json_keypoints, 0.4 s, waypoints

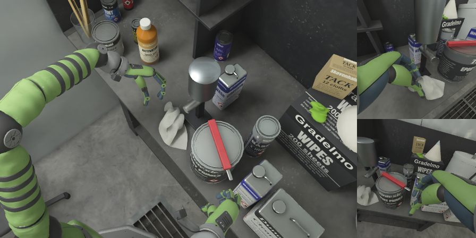R 494 -38 301, 12 31 -94, 98 -16 8, 35, tips 15 16 147, 24 66 144, 6 66 143. L 599 374 172, -7 -49 -87, -98 21 -4, 41, tips 14 -13 147, 23 -68 144, 6 -69 144. Camera 344 -68 1182, 25 29 -92, 77 -64 0
{"right": {"points": [479.4, -74.9, 414.3, 467.0, -33.3, 299.0, 521.4, -42.1, 303.3], "thumb": [15.1, 15.6, 146.6], "index": [23.6, 65.8, 143.6], "middle": [6.0, 66.1, 143.4]}, "left": {"points": [607.8, 432.9, 275.8, 569.4, 380.2, 170.6, 628.7, 367.3, 172.9], "thumb": [14.4, -12.8, 146.5], "index": [23.4, -68.3, 143.9], "middle": [5.8, -68.8, 143.8]}}

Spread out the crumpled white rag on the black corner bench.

{"right": {"points": [480.4, -75.3, 414.2, 467.1, -33.7, 299.0, 521.7, -42.2, 303.0], "thumb": [15.1, 15.3, 146.6], "index": [23.9, 65.3, 143.5], "middle": [6.0, 66.3, 143.5]}, "left": {"points": [659.8, 501.2, 188.1, 621.9, 421.4, 101.2, 683.2, 415.5, 101.7], "thumb": [14.5, -12.7, 146.5], "index": [23.4, -68.9, 144.0], "middle": [5.8, -68.9, 143.8]}}
